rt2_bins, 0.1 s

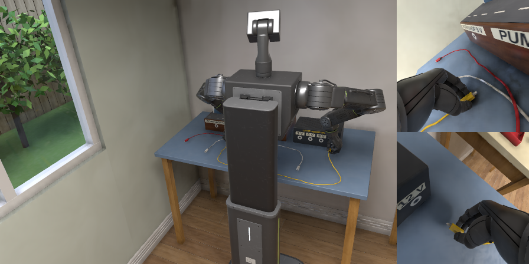R 483 -220 845, 9 42 -90, 0 -91 -42, 8, tips 13 28 104, 20 49 105, 6 49 105, -9 36 47, -18 35 43. L 466 371 813, 10 3 -99, 4 -100 -3, 9, tips 12 -28 105, 19 -49 105, 5 -49 105, -8 -34 53, -18 -33 48. Base. Camera -1128 -408 1806, 75 47 -46, 48 -87 -11

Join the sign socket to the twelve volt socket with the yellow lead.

0 128 128 128 128 128 128 255 128 128 128 128 128 128 128 128 128 128 128 128 128 128 128 128 127 132 128 128 128 255 128 128 128 128 128 128 128 129 128 128 128 128 128 127 127 128 128 128
